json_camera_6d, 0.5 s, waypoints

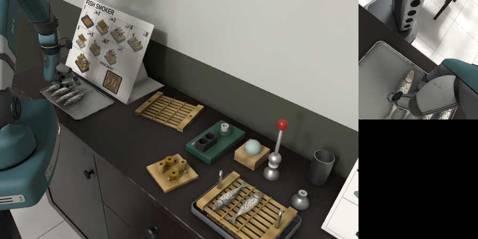R -396 -130 1299, 46 42 78, -63 78 -5, 1, tips 50 27 120, 20 47 120, 5 40 64. Base. Camera 1597, 1 -80 -60
{"arm": {"position": [-0.396, -0.130, 1.299], "rotation": [0.628, 0.462, -0.626, -0.625, 0.779, -0.052], "gripper": 0.001, "thumb": [0.050, 0.027, 0.120], "index": [0.020, 0.047, 0.120], "middle": [0.005, 0.040, 0.064]}, "base": [0.000, 0.000, 0.000]}

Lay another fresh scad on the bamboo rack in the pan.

{"arm": {"position": [-0.434, -0.124, 1.332], "rotation": [0.716, 0.419, -0.559, -0.562, 0.821, -0.103], "gripper": 0.002, "thumb": [0.050, 0.027, 0.120], "index": [0.020, 0.047, 0.121], "middle": [0.005, 0.040, 0.064]}, "base": [0.000, 0.000, 0.000]}
